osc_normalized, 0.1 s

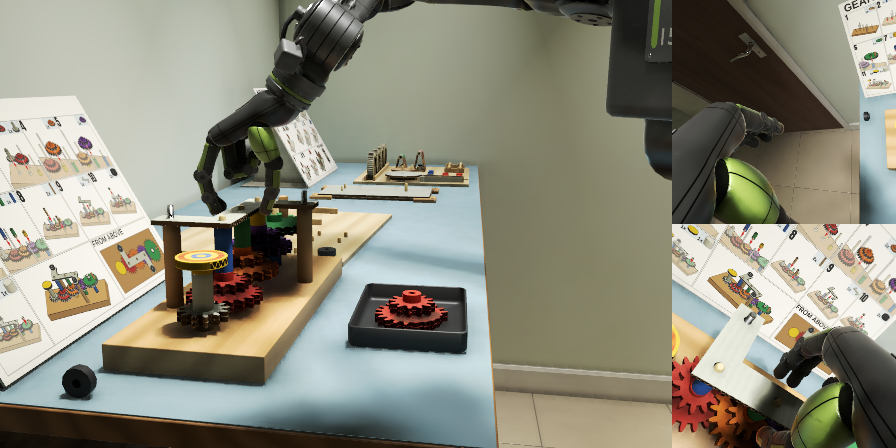R 475 -319 963, 0 0 -100, 84 -55 0, 45, tips 15 17 124, 24 77 125, 6 77 125, -10 39 64, -22 39 57. L 425 -45 1273, 0 0 -100, -100 0 0, 96, tips 15 12 123, 21 -106 124, 4 -106 125, -13 -107 122, -28 -104 102. Base. Camera 665 493 1108, -35 -91 -20, -93 36 0

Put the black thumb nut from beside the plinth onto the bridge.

[0.003, 0.006, 0.083, 0.000, 0.000, 0.000, 0.06, 0.000, 0.000, 0.000, 0.000, 0.000, 0.000, 0.000, 0.000, 0.000, 0.000, 0.000, 0.000, 0.000, 0.000, 0.000, 0.000, 0.000, 0.000, 0.000, 0.000, 0.000, -1.00, 0.000, 0.000, 0.000, 0.000, 0.000, 0.000, 0.000, 0.000, 0.000, 0.000, 0.000, 0.000, 0.000, 0.000, 0.000, 0.000, 0.000, 0.000]
